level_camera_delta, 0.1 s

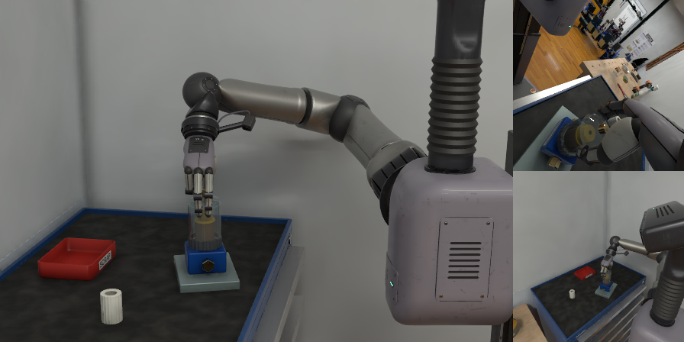R -86 402 1303, 0 100 2, -3 2 -100, 50, tips 13 9 104, 20 71 105, 5 72 105, -9 37 47. Base. Camera 532, 0 25 97, 100 0 0

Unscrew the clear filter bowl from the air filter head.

R499498500499424499485t499518497i499489499m500487498r500500500 B500500500
